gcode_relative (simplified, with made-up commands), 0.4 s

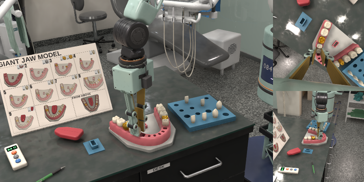R 872 119 74, 0 0 -100, -88 -48 0, 23. Base. Camera 1235 996 689, -35 -83 -45, -91 42 -6

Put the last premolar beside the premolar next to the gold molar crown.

G91 G1 X0.0 Y0.0 Z1.5 A0.0 B0.0 C0.0 S37.9
